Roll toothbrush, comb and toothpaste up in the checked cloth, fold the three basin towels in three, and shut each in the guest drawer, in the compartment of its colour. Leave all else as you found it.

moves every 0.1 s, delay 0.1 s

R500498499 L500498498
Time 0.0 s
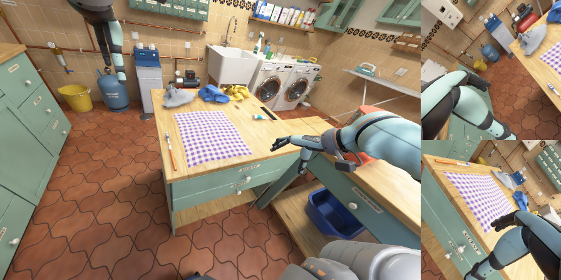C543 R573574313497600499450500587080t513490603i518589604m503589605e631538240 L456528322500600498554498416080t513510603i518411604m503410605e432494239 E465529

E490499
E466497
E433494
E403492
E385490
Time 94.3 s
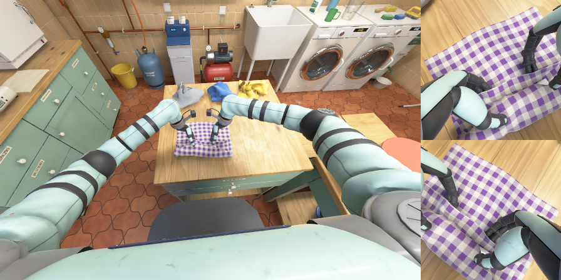C558 R506640335468568434499570572037t513515605i518565606m503564606e578577307 L479643334539567437505430429038t512486605i518434606m503435605e419595285 E494554

R500499504514500501500t500493500i500506500m500507500 L498499504514500502500t500507500i500494500m500494500
R500499504515500502500t500498500i500501500m500501500 L499499505515500501500t500502500i500499500m500499500e496510489
R499499504515500502500t500493500i500506500m500506500 L499499505516500501500t500507500i500493500m500494500
R499499504516500501500t500498500i500501500m500501500 L499498504516500502500t500502500i500499500m500499500
R499494502515500501500t500493500i500507500m500507500 L499493503515500502500t500507500i500493500m500493500
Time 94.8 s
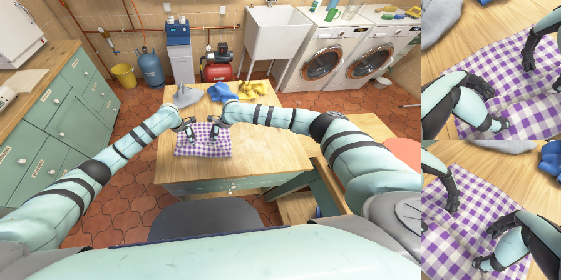C558 R505641338467583455497547588046t512510605i518569606m503569606e584577304 L478644338537583458507452412048t512491605i518430605m503430605e415599280 E494554

R498489501515500502500t500498500i500502500m500502500 L499487502514500501500t501502500i500498500m500498500
R498487501515500502500t500493500i500507500m500507500 L499485501514500501500t501507500i500493500m500493500
R499486501514500502500t500497500i500503500m500503500 L500486501515500501500t500503500i500497500m500497500
R500487496514500502500t500494500i500505500m500505500e509503494 L501488496515500501500t500505500i500496500m500495500
R502490489515500501500e511506491 L502490489515500502500t500503500i500497500m500497500
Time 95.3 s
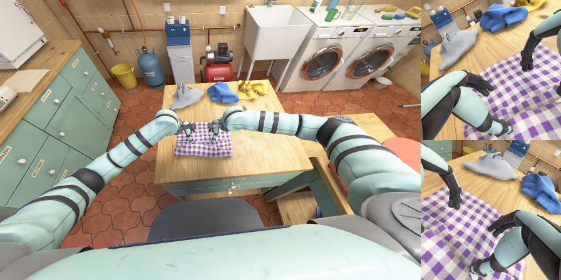C558 R505637340464591480496520598061t512503605i518576606m503576606e589579301 L477638341535592483508479402062t513498605i518423605m503423605e411601275 E494554

R502490487515500501500i500503500m500503500 L502491486515500502500
R502490487515501502500t500498500i500502500m500503500 L501491486515500501500t500502500i500498500m500498500
R502491486515500502500 L501491486514500501500
R501492487514500502500 L501491487513500501500
R500494492508500501500 L501494492509500501500
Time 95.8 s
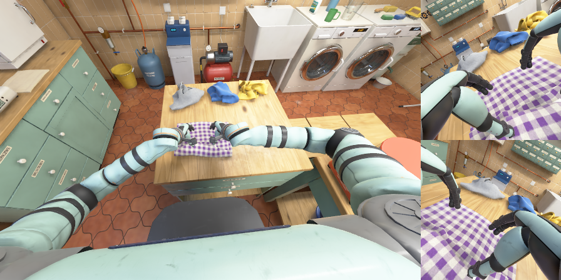C558 R506633335462592507497491600069t512498605i518580606m503580606e595585295 L478633336532594510508508401069t513502605i518420605m503420605e408607265 E494554

hold
hold
R500500499500500500500
hold
hold
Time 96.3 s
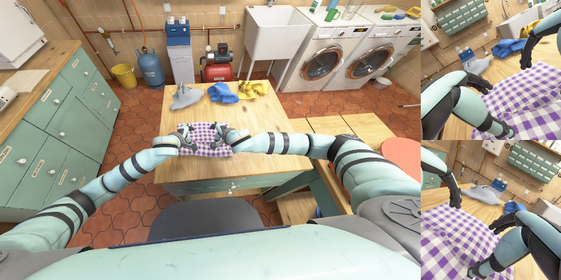C558 R506632333462591514497484599070t512498605i518580606m503581606e595587292 L478632335532593518508516402070t513502605i518420605m503420605e407608262 E494554

R501505491495500499500t500496500i500504500m500504500 L501505495495500499500t500504500i500496500m500496500
R501513484490500499500 L502512492490500499500
R501515482489500499500t501493499i500507499m500507500e499500501 L502515493489500499500t500507499i500493499m500492500
R501515484490500499500 L502515494490500499500e502499505
R501513490494500499500 L501513495493500499500
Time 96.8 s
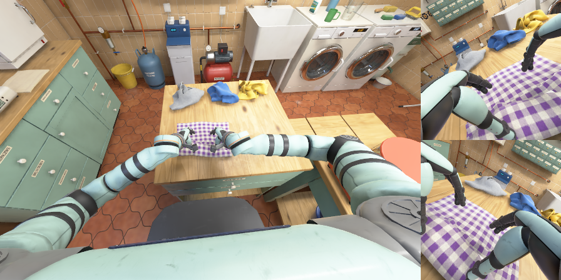C558 R506637328462593503497495600079t512494604i518585605m503585606e595587292 L479637332533594507508504400078t512506605i518415605m503415606e408609263 E494554

R501510496 L501511496
R500510499t500499500 L500510498
R500510499 L499509499
R501507499500500500500 L499507499
R501505499 L500505499
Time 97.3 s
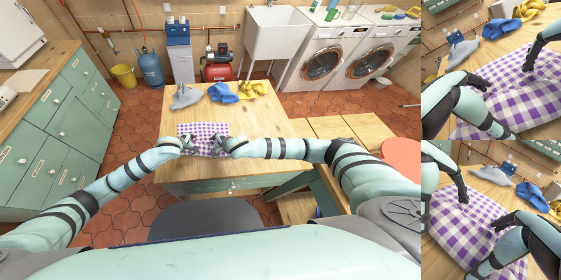C558 R506643325463593498497501600080t513490603i518588605m503588606e595590291 L479644331533594501508498400080t512509604i518412604m503411606e408609262 E494554

R500504499 L500504499
R500503499 L500503499
R500501499 L500501499
hold
hold
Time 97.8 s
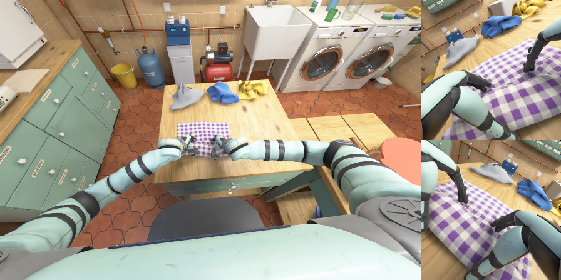C558 R506646325463593498497501600080t513490603i518588605m503588606e594591290 L479647331533594501508498400080t512509604i518412604m503411606e409610261 E494554

Rt500505501i500495501m500496500 Lt500495501i500505501m500504500
L499499499
L499499498m500504500
Rt500501500m500501499 Lt500496501m500499500
Rt500505502i499497501m501500500 Lt500493501i500504501m500501500
Rt500500501i499500500m500501500 Lt500489501i499507501m500502500
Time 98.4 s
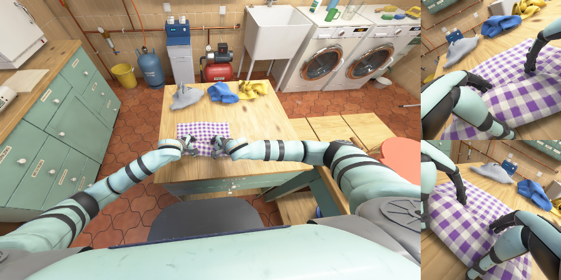C558 R506646325463593498497501600077t513494604i518583606m503585606e594591290 L479647330533594501508498400076t513504605i518417606m503415606e409610261 E494554

Rt500503501i500498500m500498500 Lt500490501m500503500
Rt500505501i500495500m500497500 Li500505500m500503500
Rt500508501i500494501m500496500 Lt500498500i500501500
Rt499497500i500502500m500500499 Lt500502500m500501500
R499498498t499500500i500501500m500499500 Lt500498500i500502500m500502500
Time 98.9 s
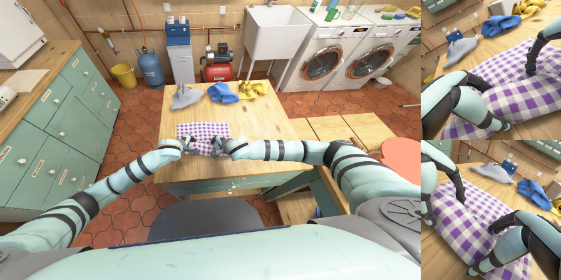C558 R506646325463593498497501600067t513500606i518578606m503583605e594591290 L479647330533594501508498400060t513493606i517424606m503418606e409610261 E494554

Rt500504500i500498500m500498500 Lt500496500i500503500m500502500
Rt500509500i500494500m500497500 Lt500495500m500502500
Rt500507500m500497500 Lt500495499i500502500m500502500
Rt500495498i500501499m500497500 Lt500496499i500503500m500503500
Rt500493499i500504499m500499500
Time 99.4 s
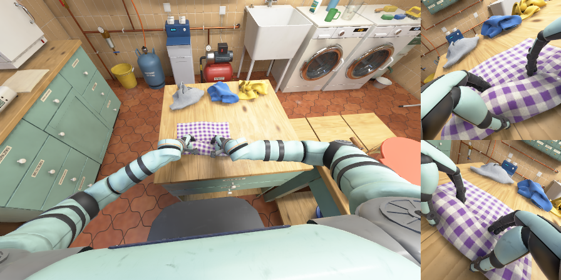C558 R506646325463593498497501600059t513506606i518575606m503580605e594591290 L479647330533594501508498400054t513490606i517426606m503420605e409610261 E494554

Rt500499499i500500499m500497500 Lt500498499i500504499m500504500
Rt500507500i500495500m500495500 Lm500505500
Ri500495500m500496500 Lt500498499i500503499
Rt500500499m500496500 L500499498i500503500m500505500
R501499499t500498500m500499500
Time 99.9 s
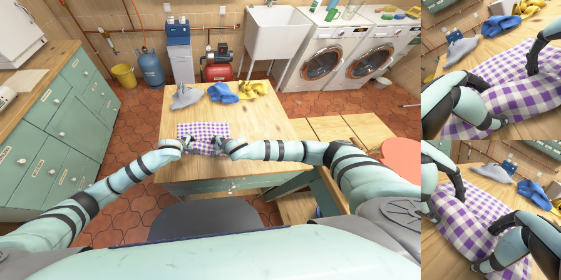C558 R506646325463593498497501600055t513507605i518573606m504576605e594591290 L479647330533594501508498400045t513486604i517431605m503426605e409610261 E494554

Rt500502500i500497500m500497500 Lm500503500
Rt500509500i500493500m500496500 Li500501500m500503500
Rt500511500i500493500
Rt500510499i500493500m500495500
Rt500509498i500493499m500493499 L501499499t500502501m500502500
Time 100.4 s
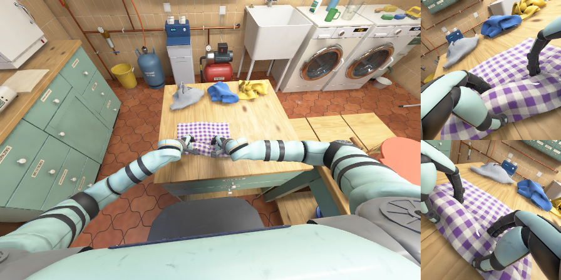C558 R506646325463593498497501600045t513512605i517568606m504572605e595591290 L479647330533594501508498400040t513485604i517434606m503430606e409610261 E494554

R500499498t500509498i500492499m500493499 L501499498t500498501i500504500m500505500
Rt500506499m500494500 Lm500505500
Rt500505499i500495499m500495500 Lt500497500m500506500
Rt500506499i500495499m500495500 Lt500497499i500503499m500502499
Ri500494499m500495499 L500499498t500492498i500506499m500502499
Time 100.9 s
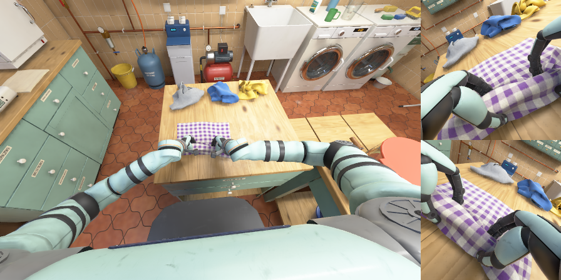C558 R506646324463593498497501600028t513521603i517559605m504563605e595591290 L479647330533594501508498400036t513485605i517437606m503436606e409610261 E494554

R500499499t500506499 Lt501488498i500509499m500503499
Rt500506499i500496500m500496500 Lt501488498i500508499
Rt500506499i500497500m500496500
Ri500497500 L500499499i500506499m500503500
Rt500506499i500496499m500495499 Lt500491498i500505499
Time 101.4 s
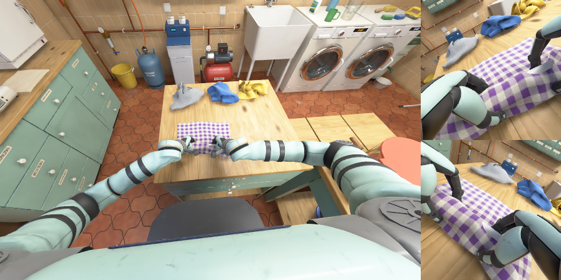C558 R507646325463593498497501600021t514524603i518555604m504560605e595591290 L479647330533594501508498400026t513479604i517443605m504438605e409610261 E494554

Rt500507499 L500499499m500504499
R499500498i500496499m500495499 Lt500491498i500505499
L500500498
R500501498m500494499
Rt500507498i500496499
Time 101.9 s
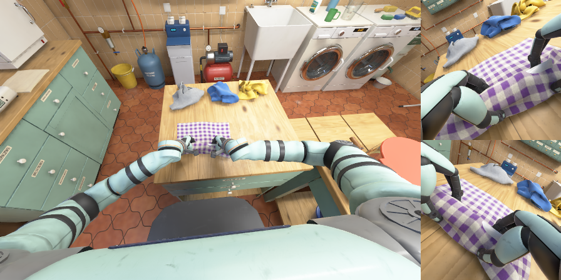C558 R506646325463593498497501600019t514524604i518553604m504560605e595591290 L479647329533594501508498400024t513478604i517444605m504439605e409610260 E494554

hold
Lm500504500
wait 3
R499499498495500500500 L500499499495500500500t501491498
R499498499490500499500 L499497498491500499500
R500498500488500499500t500508498e496486513 L500497498489500499500i500505499
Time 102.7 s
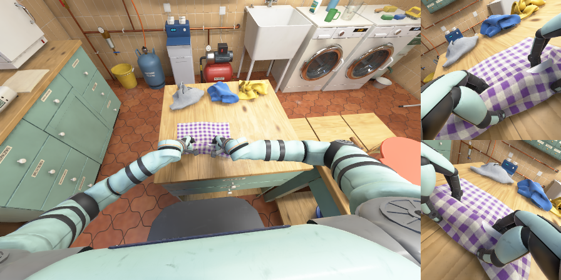C558 R506645325463593496497503600019t514524604i518553604m504559605e595590291 L479647329533594498508495400023t513478604i517444605m504439605e409610262 E494554

R500496501488500499500t499504499i500498500m500498500 L500496499489500499500t500495500i500503500
R501495500489500499500t499502500i500500501m500499501 L500495499489500499500t500498500i500502500
R501495500489500499500i500499500 L500494498488500499500
R501496500487500498500 L500495498487500499500i500503499e502491516
R501496500485500498500t500503500i500497500m500499500 L501496498486500499500t500496499i500504499m500501500
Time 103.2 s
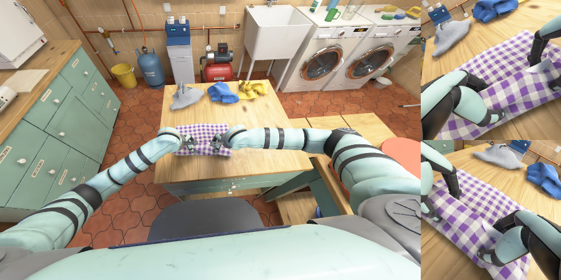C558 R507644324464590475497525597017t513525604i518554605m504555605e593583296 L479645327535591478508474404020t513476604i518444605m504442605e410607267 E494554

R500496500485500498500t500504499i500497499m500498499 L500496499485500498500t500495499i500504499m500501500
R499497501485499498500t500505499i500496499 L500496500485500498500t500494499i500505500m500502500
R499496500485499498500t500506498i499495498m500497499 L501495500485500499500t500493498i500505499
R499495500486500499500t500507498i499495499 L501495499485500499500t500494499
R500496500486500499500t501508498i499495499 L500496498486500498500t500493499i500506499m500501500
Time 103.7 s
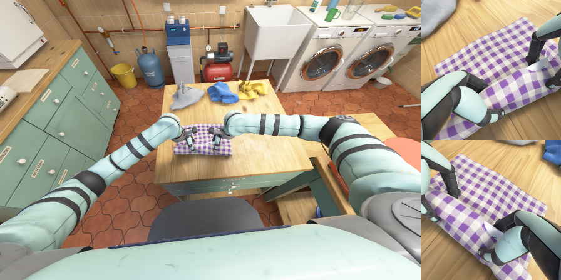C558 R507641324467580450498552585013t513527604i518552604m504553604e589577302 L480644326537580453507447415018t513475604i518445605m504444605e413602275 E494554

R500498500485500498500t501506498 L500497498486500498500i500505499
R500498500485500498500t501505499i500496499m500499500 L500498499485500499500t500492498i500506499m500501500
R500497501485500499500t501502500i500498500m500500501 L500498499485501499500t500491497i500507498m500502499
R500497501485500499500t501503499 L500497499486501498500
R500497499486500498500t501503499 L500497498486500498500
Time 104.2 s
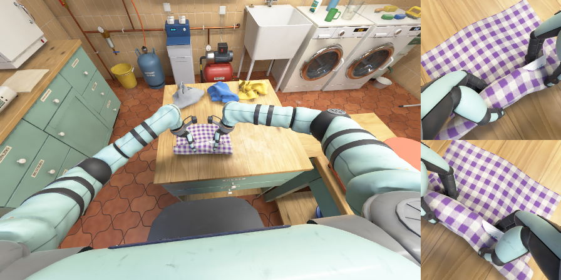C558 R507639325469563429499574567012t512527604i517551605m504553604e583576305 L480642325539563432505425434015t513473604i518446605m504445604e417597282 E494554

R500498499487500498500i500497499m500499499 L499498498486500499500t500492498m500501500
R500498499487500499500 L499499498487500499500
R500499499487500499500 L499499498488500499500
R500500499488500498500m500499500 L500499499488500499500i499506499
R500499499488500498500 L500500499488500499500
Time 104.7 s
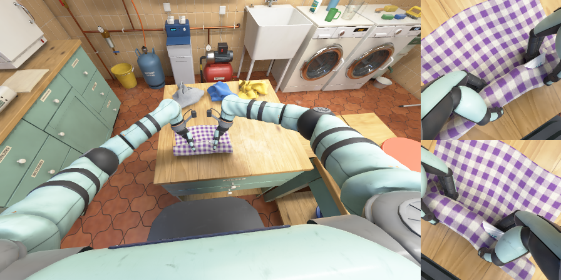C558 R507638325470543415501589545012t513527604i517551605m504552604e574577308 L480641324540542418504410456013t513472604i518447605m504447604e422593288 E494554

R500499499488500499500 L500499498488500498500
R500499499488500499500 L500499498488500498500i500507499
R500499499488500499500 L500499498489501499500
R500499499493500499500 L500499498493501500500i500507498
L500499498498500500500t501491498
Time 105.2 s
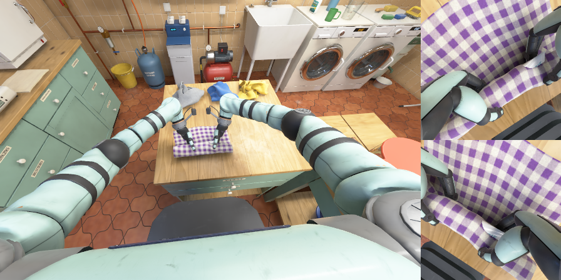C558 R507637326470522407503598522012t513527604i517551605m504552605e563579308 L480641323540520411501402479013t513472604i518447605m504447604e432589292 E494554

Rt500503500 Lm500501500
Li500503500
R500498498 Lt500501500i500501500m500500501
Lt499503501i500499501m500499501
L500498499i500500501
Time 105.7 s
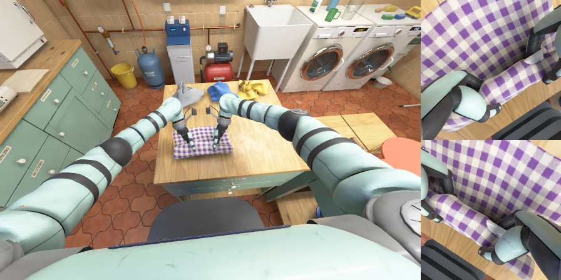C558 R507637326470521407503598521010t513528604i517550605m504551604e562579308 L480641323541518410501402481003t514466602i517452604m504448604e433589293 E494554

hold
Rt500502500 Li500501500
Lt500499500i500502499m500501500
Lt500498500
Rt500502499i500498500m500499500
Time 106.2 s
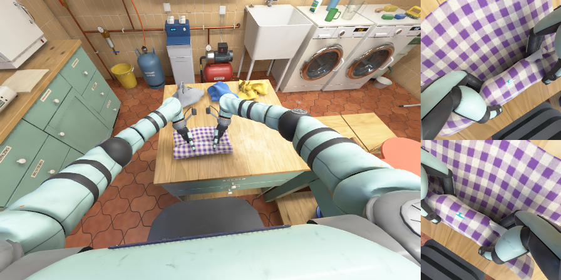C558 R507637326470521407503598521009t513529604i517550605m504551604e562579308 L480641323540518410501402481006t513469603i517452605m504448604e433589293 E494554

hold
Ri500497500 Lt500498499i500502499m500501500
hold
Lt500498499i500502500
Rt500502500
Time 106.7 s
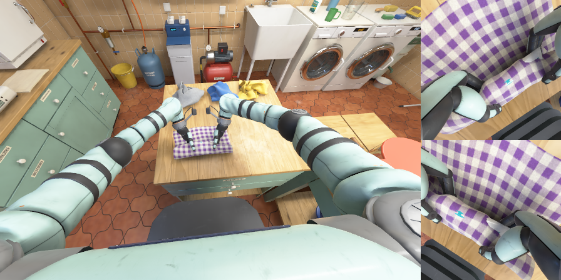C558 R507637326470521407503598521008t513529603i517549605m504550604e562579308 L480641323540518410501402481003t513467603i517453604m504449604e433589293 E494554

Lt500498500i500502500
hold
Rt500503499m500499500 Lt501497499m500501500
Li500503499
Lt501496499
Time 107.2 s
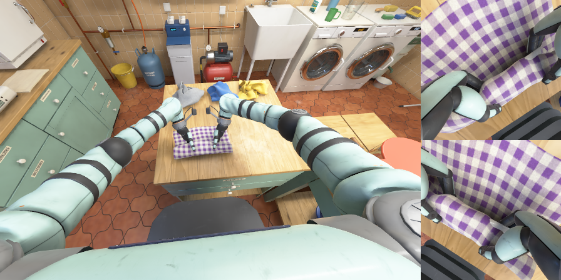C558 R507637326470521407503598521007t513529604i517549605m504550604e562579308 L480641323540518410501402481002t513467603i518453605m504450604e433589293 E494554

hold
hold
Lt500496499i500504499m500501500
hold
hold
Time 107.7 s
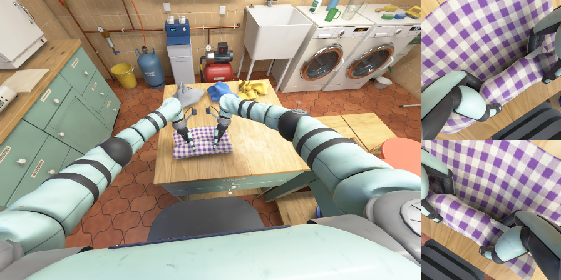C558 R507637326470521407503598521006t513530603i517549605m504549604e562579308 L480641323540518410501402481001t513466603i518453605m504451604e433589293 E494554

Lt500499499i499502499
Lt500499500
hold
hold
hold
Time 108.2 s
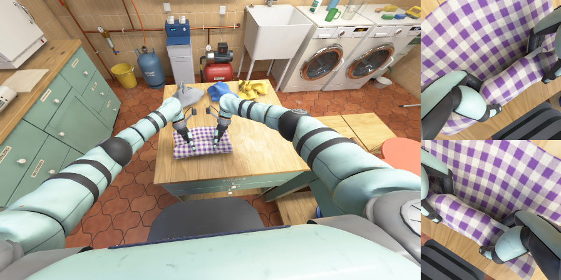C558 R507637326470521407503598521006t513531603i517549605m504549604e562579308 L480641323540518410501402481002t513467604i517453604m504451604e433589293 E494554

hold
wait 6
R500497500501500500500
R499496501502500500500t500501500m500501500
R500496501503500500500t500495501i500505500m500505501
R500496501504500501500i500504500m500504501
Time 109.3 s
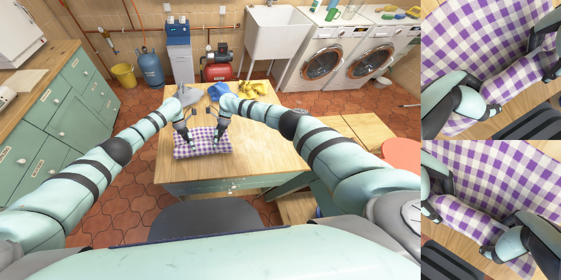C558 R506637326470522407503597522006t513531603i517549605m504549604e562578309 L480641323540518410501402481001t513467604i517453604m504451604e433589293 E494554

R499496506506500501500t500489501i500510500m500509501
R499497511508500501500t500496500i500504500m500502500
R499497514509500501500t500493500i500507500m500506500 Lt500498499
R499496514510500501500t500498500i500501500m500501500
R500494514513500501500t500493500i500506500m500507500
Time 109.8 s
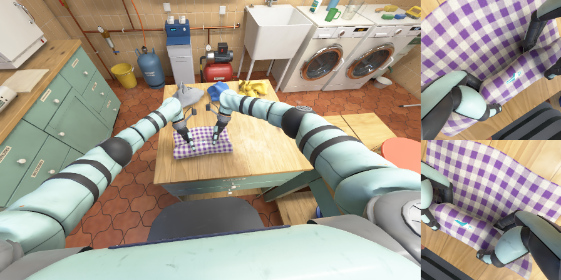C558 R506636331470533410502594534022t513522604i517557605m504557605e564576309 L480641323541518410501402481001t513466604i517453604m504451604e433589293 E494554

R503493515515500501500t500498500i500501500m500502500
R504493515516500501500t500493500i500507500m500507500
R504493513517500502500t500498500i500502500m500502500 Lt500497499
R504492506517500502500t500493500i500507500m500507500
R504490499516500502500t500498500i500501500m500501500 Li500503499
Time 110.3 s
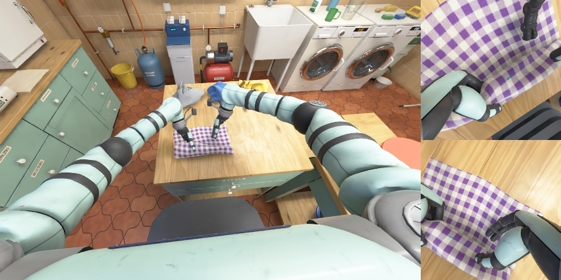C558 R507635339469556423500581559035t513516604i517564605m504564605e572572310 L480641323540518410501402481001t513466603i517453604m504451604e433589293 E494554

R503490496515500502500t500493500i500506500m500506500
R503491495514500502500t500498500i500501500m500501500 Lt500497499
R503491496514501501500t500493500i500507500m500507500
R503491497515501501500t500498500i500502500m500501500
R503491496515500502500t500493500i500507500m500507500e516493495 Lt500496499
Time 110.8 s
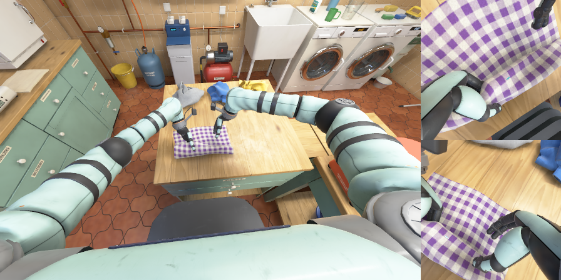C558 R509631338468576443499560580045t512510604i517568605m504569606e585569307 L480641323540518410501402481001t513466603i517453604m504451604e433589293 E494554

R503491495514499502500t500498500i500501500m500501500
R502492492515500501500t500493500i500506500m500507500 Li500504499
R500495489516500501500t500498500i500502500m500502500
R499496488517500502500t500493500i500507500m500507500 Lt500496499m500501500
R499497487517500502500t500498500i500502500m500502500
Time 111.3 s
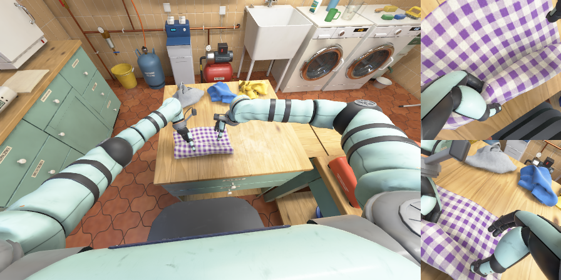C558 R510629336466589468497533594059t512503604i518575605m504575606e593567304 L480642323540518410501402481001t513466603i517453605m504451604e433589293 E494554

R500497487516500502500t500493500i500507500m500507500 Lt500495498
R500496487516500502500t500497500i500502500m500503500 Li500505499
R500496486517500502500t500492500i500507500m500508500 Lt501494498m500501500
R499497486517500501500t500494499i500506499m500507499
R497500487516500500500 Lt500496499i500504499
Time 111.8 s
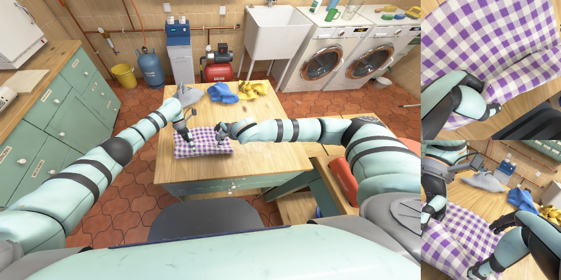C558 R510629330463593498497501600073t512497604i518582606m504582606e599575296 L480642323540518410501402481000t513466603i518454605m504452604e433589293 E494554

R495502488515500499500 Lt500498500i500502499
R494504488514501499500m500501500 Li500503499
R493504487514501499500e492522491
R493503488515501498500e491520492
R494503488514501498500
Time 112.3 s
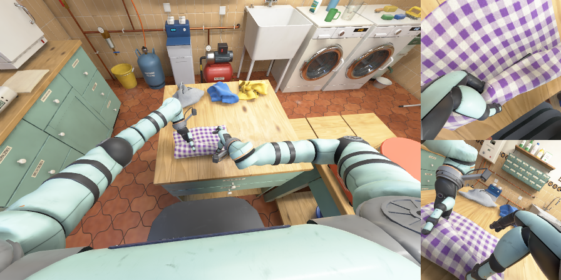C558 R508631324464590525497473596080t512492604i517584606m503588605e597588290 L480641323540518410501402481001t513466604i518453605m504452605e433589293 E494554

R494503488514501499500 Lt500497499
R495503489514501499500
R497501493
R498499497503500500500
R500500499501500500500
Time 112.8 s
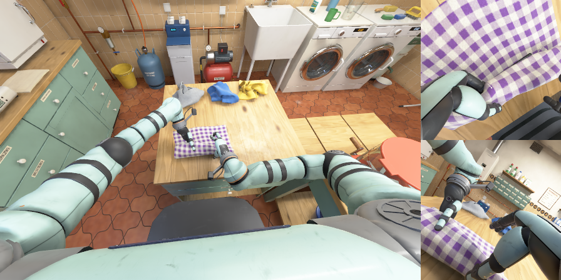C558 R505633320467583546498451587080t512492604i517584606m503588605e593597285 L480641323540518410501402481001t513466604i518453605m504452605e433589293 E494554

hold
R500499499
R500498499t500503501i500501499m500497500 L499498499501500500500
R503496499498501498500t501506502m500498501 L499500500506500501500
R505493499495501497500t501511502i500499500m500497500 L499501501511500501500
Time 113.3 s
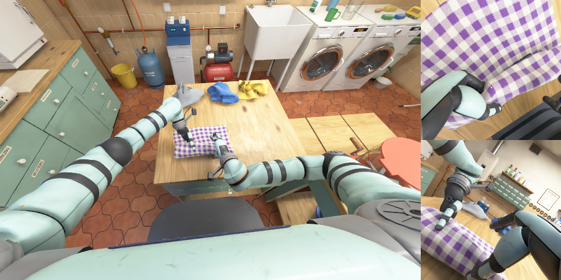C558 R505633320467582546498451587080t512492604i517584606m503588605e593597284 L480641323540519410501402480001t513466604i518453605m504452605e433589293 E494554

R506491498494501497500t500504500i500500499m500496500 L499501501513500501500
R506492498495502497500i500501499e502495504 L499501502513500501500
R503495498i500503498m500496500 L500500502511500501500t500500499i500501499m500499500
R501497499500500499500 L500499502510500501500t500503501i500499500
L499499503509499501500t500511501i500491500m499492501
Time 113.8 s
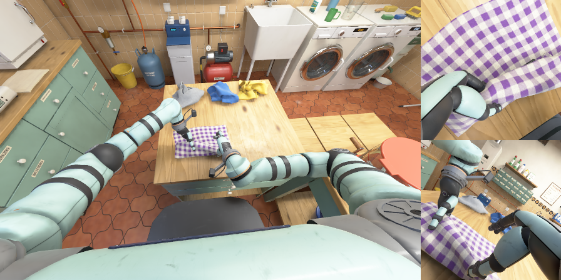C558 R508630319472587540498458591069t513498605i517579607m504582605e595595285 L480643325540539417503409459000t513466604i518453605m504452605e425592290 E494554

R500498500t500501500m500498500 L499498503508499500500t500506501i500496501m499497501
R502497504497498498500t500505501i501506499m500499500 L499497503508500500500t500509500i500490500m500492501
R506496509495496496500t500503500m500498500 L499497503508500501500t500502500i500498500m500498500
R508495510494495496500i501500498m500498500 L500497502507500501500t500507500i500492499m500494500
R508495511494494496500i500500499m500499500 L501497502507500500500t500502500i500497500m500499500e499504496
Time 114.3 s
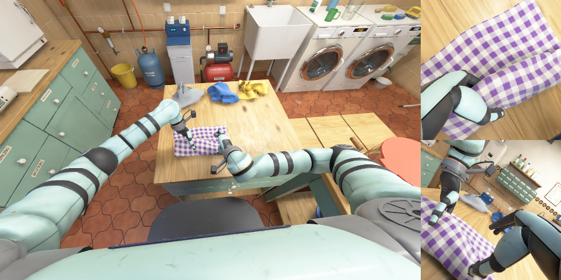C558 R510629321474590536494462592068t513501605i518583606m504580605e597591288 L479643328540553425505417444018t513475605i518444605m503445605e421593287 E494554

R509495511494494495500t500506500i500499500m500497500 L500497502507500501500t500507500i499492499m500494500e499505495
R509496510494495495500t500503500i500499500m500496500 L499498502507500501500t500502500i499497500m500498500
R508496511494495496500i500495500 L499498502507500500500t500507500i499492500m500493500
R508496511494495496500t500501500i500494500m500496500 L499497503507500500500t500503500i500496500m500498500
R508496511494495495500i500497500 L499497502507500501500t500508500i500492500m500493500
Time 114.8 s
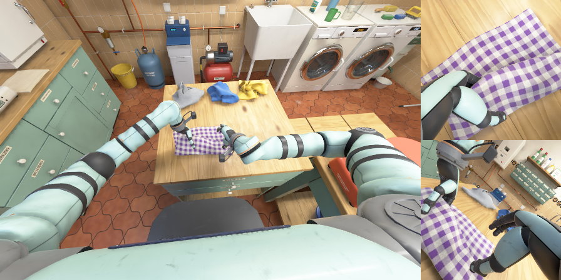C558 R515628327479595522481474595060t513505605i518580606m504576605e602579293 L479643330539563432505425434029t513481605i517437605m503440605e419595285 E494554

R508496510495495496500i500496500 L499497501508500501500t500503500i501500500m500498500
R504496505497497498500t500499500i500499500 L499497502510500501500t500507500i501497500m500493500
R501498501499499499500t500504500i500499500m500499500 L499496504512500501500t500502500i500502500m500498500
Rt500501500i500499500m499500500 L499495504512500501500t500507500i500496500m500493500
Rt500502500i500499500m500499500 L500496504512500501500t500502500i500499500m500498500
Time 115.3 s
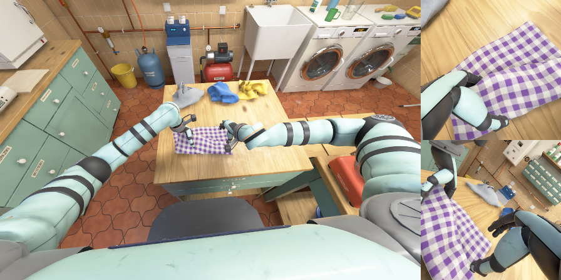C558 R519627331483598513473482595056t513505605i518575606m504573605e604571295 L479642333538574445506438421043t512488605i518432605m503433606e416597282 E494554

R500498499t500499500i500498500m500501500 L500496505513500501500t500506500i500495500m500494500
L499496505513500502500t500502500i500499500m500498500
L497493503512501504500t500503500i500498500m500498500
L496489502511501506500t501500500i500501500
L496488502510501506500i500501500
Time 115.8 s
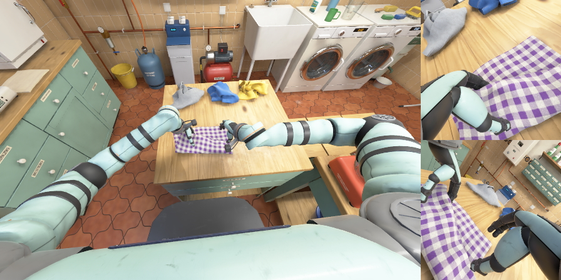C558 R519627331483598513473482595055t513506605i518573606m503573605e604571295 L478641337534587464507459409052t512493605i518428605m503428606e413599279 E494554

L496488501510502506500
L496488501511502507500t500496500i500503500m500502500
R500499500500499500500t500501500i500499500m500499500e499495503 L495489502510503507500t500498500i500501500
R500499504499495498500t500503500 L493491503508508505500t500497500i500502500
R501500509498491497500t500502500m500498500 L492494503506514503500t500493499i500505500m500503499
